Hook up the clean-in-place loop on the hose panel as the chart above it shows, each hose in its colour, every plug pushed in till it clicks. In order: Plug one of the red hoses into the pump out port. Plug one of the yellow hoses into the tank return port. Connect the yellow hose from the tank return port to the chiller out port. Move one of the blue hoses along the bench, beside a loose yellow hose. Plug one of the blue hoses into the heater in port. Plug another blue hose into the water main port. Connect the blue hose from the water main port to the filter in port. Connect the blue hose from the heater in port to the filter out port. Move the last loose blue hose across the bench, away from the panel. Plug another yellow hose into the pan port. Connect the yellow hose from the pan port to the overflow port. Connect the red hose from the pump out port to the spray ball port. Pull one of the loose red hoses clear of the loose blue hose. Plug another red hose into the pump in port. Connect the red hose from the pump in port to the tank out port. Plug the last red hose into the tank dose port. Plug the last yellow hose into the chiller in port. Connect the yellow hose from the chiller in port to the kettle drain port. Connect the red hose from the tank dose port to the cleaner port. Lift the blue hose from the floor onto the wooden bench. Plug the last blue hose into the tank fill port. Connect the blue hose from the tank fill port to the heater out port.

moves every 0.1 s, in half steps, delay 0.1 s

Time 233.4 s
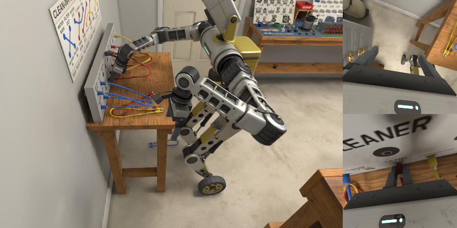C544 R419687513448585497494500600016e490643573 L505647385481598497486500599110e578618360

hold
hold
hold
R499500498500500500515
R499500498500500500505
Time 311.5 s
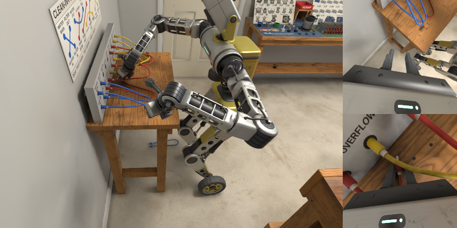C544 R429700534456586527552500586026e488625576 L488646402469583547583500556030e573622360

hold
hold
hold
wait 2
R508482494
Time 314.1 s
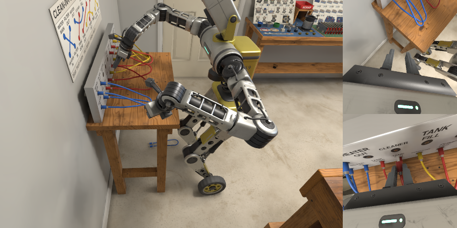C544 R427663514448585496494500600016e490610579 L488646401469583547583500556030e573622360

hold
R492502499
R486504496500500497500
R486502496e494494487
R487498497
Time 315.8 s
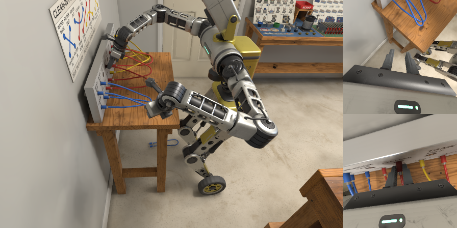C544 R419664513450586497494500600016e487610574 L489646402468583547583500556030e573622360

hold
R497500500
R503498500
hold
R503498500
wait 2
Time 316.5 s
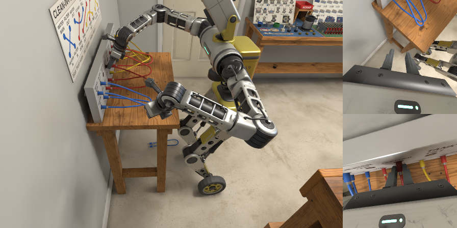C544 R419664513449586496494500600016e488610575 L488646401469583547583500556030e573622360

R503498500500500500514
R506494501
R517472502
R530450501500500500504
R535440502
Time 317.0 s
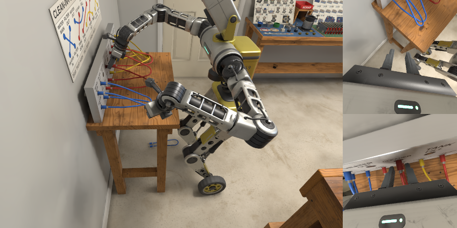C544 R422660513449586496494500600034e489608577 L488646402469583547583500556030e573622360

R531444503e513470513
R518464503e508474504
Re504490502
R500500500
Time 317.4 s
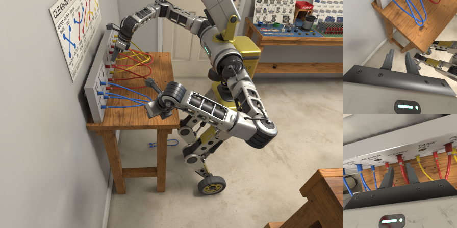C544 R427650514449586496494500600034e491603579 L488646401469583547583500556030e573622360

hold
B499500500
B490500500
B475500499
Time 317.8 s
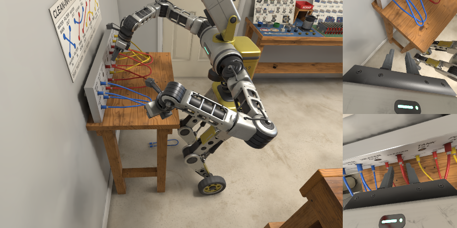C544 R427651514449586496494500600034e492603579 L489646402469583547583500556030e574622360

B463500499
B460500500
B468500500
B483500500
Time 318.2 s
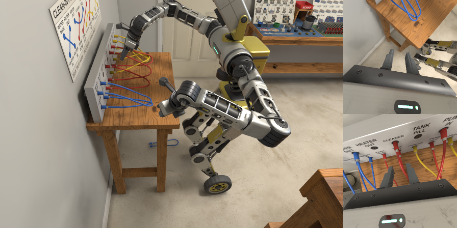C544 R443650516449586496494500600034e508603581 L504646404468583547583500555030e589622362

hold
hold
hold
hold
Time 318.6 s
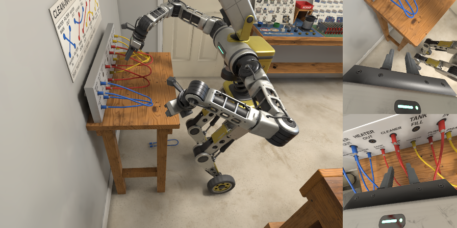C544 R445651517449586496494500600034e508603581 L506646404469583547583500555030e590622362

hold
hold
Re498510501
Re493532501
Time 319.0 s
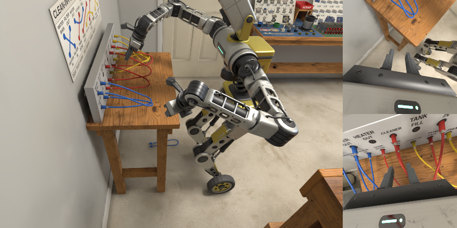C544 R445650516449586496494500600034e508604581 L506646404469583547583500555030e590622362

Re490550500
Re491562502
Re491562495
Re491560492
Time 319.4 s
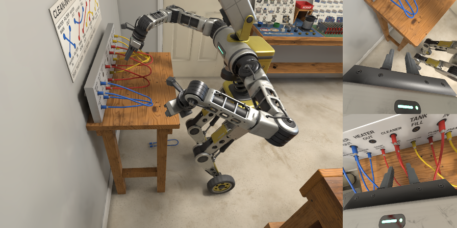C544 R445650517449586496494501600034e506616581 L506646404469583547583500555030e590622362

Re493560485
Re494558484
Re496562480
Re496560473
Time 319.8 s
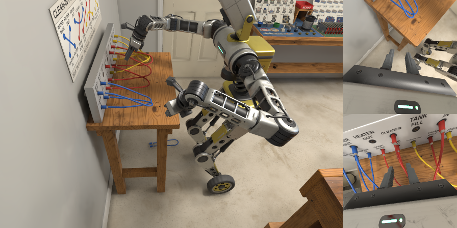C544 R445650517449586496494501600034e505629578 L506646404469583547583500555030e590622362

Re498556473
Re500556469
Re502556465
Re503554456
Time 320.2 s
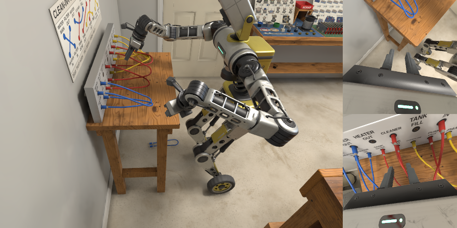C544 R445650517449586496494501600034e505641571 L506646404469583547583500555030e590622362

Re505552452
Re506548451
Re505534462
hold
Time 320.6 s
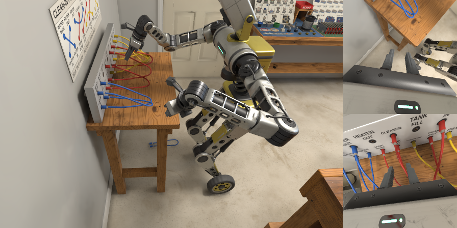C544 R445650516449586496493501600034e506651561 L506646404469583547583500555030e590622362

hold
hold
R505500506491488518500
R513500515480476535500
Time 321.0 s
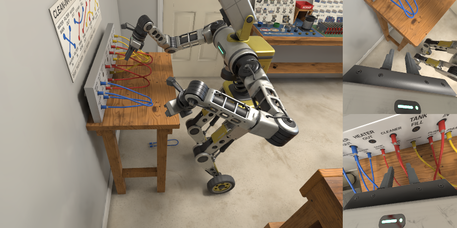C544 R445650517445583493490502599034e508653563 L506646404469583547583500555030e590622362

R524500532473470543500
R532498546472470544500
R546504568475472536500
R558510590481476524500e634536607
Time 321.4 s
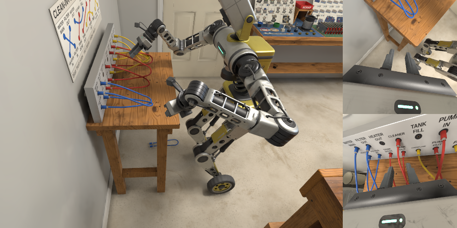C544 R452651527428559465467515593034e529667585 L506646404469582547583500555030e590622362

R567518600493482511500e630514592
R572528604504488499500e619496576
R571530605509492492500e609488558
R565530607512494490500e599492538
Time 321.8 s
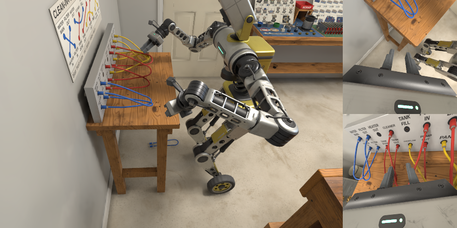C544 R467655549430557457456514589034e556667602 L506646404469582547583500555030e590622362

R563528611512496490500e589500517
R564524613511496488500e579508505
R565528614511496488500e570510494
R566534612514496489500e564512489
